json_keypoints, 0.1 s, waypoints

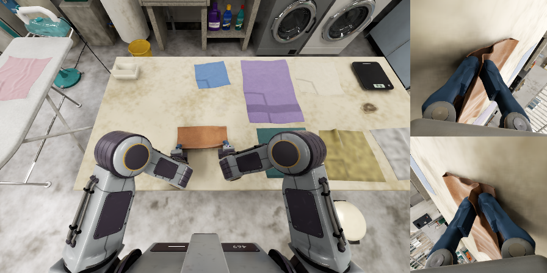R 424 -99 841, 77 4 -64, -64 -4 -77, 1. L 404 125 841, 77 4 -64, 64 3 77, 2. Base. Head 0 69. Camera 216 0 1479, 36 0 -93, 0 -100 0
{"right": {"points": [331.8, -103.6, 918.1, 430.6, -98.5, 849.4, 416.9, -99.2, 833.0]}, "left": {"points": [311.9, 119.6, 918.2, 410.8, 125.0, 849.6, 396.9, 124.3, 832.9]}, "base": [0.0, 0.0, 0.000], "head": [0.002, 1.200]}

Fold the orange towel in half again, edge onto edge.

{"right": {"points": [332.2, -103.8, 919.0, 430.2, -99.0, 849.3, 417.4, -99.6, 834.0]}, "left": {"points": [312.7, 119.6, 919.8, 410.6, 125.3, 850.0, 397.5, 124.7, 834.5]}, "base": [0.1, 0.0, 0.000], "head": [0.018, 1.200]}
